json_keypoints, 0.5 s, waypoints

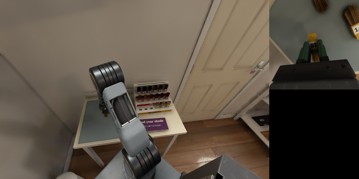R 478 -124 73, 30 -17 -94, -86 -47 -20, 23. Base. Head -48 44. Camera -5 105 784, 48 -53 -70, -74 -67 0
{"arm": {"points": [442.0, -104.1, 185.7, 496.6, -114.0, 77.3, 459.8, -134.0, 68.9]}, "base": [0.0, 0.0, 0.000], "head": [-0.835, 0.772]}

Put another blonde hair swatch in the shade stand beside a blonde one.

{"arm": {"points": [357.8, -181.3, 189.8, 429.2, -191.4, 92.4, 400.4, -183.7, 76.3]}, "base": [0.1, -0.1, 0.000]}
